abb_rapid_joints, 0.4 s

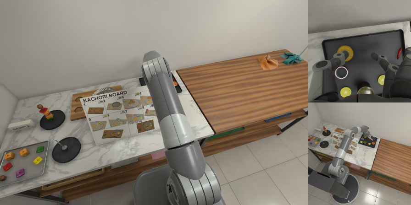R joints -2 65 -17 59 2 40 80, 880 -115 52, 38 -16 -91, -21 -98 8, 66, tips 0 -45 176, 30 124 157, 0 44 178, -30 123 159. Torso joints 803. Base. Camera 14 135 828, 61 -18 -77, -28 -96 0
MoveAbsJ [-2.5,65.1,-16.8,58.5,1.8,40.0,80.3], vmax, fine, tool0;
g_MoveTo 65.8;
Set_thumb [0.0,-45.1,176.1];
Set_index [30.3,124.3,157.2];
Set_middle [0.0,43.9,178.0];
Set_ring [-30.3,122.8,158.7];
Set_torso [803.3];
Set_base [0.0,0.0,0.0];

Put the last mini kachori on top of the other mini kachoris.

MoveAbsJ [-2.9,69.3,-17.6,47.7,0.3,53.9,81.2], vmax, fine, tool0;
g_MoveTo 66.8;
Set_thumb [0.0,-45.9,176.1];
Set_index [30.3,124.3,157.1];
Set_middle [0.0,44.3,178.0];
Set_ring [-30.3,124.7,156.8];
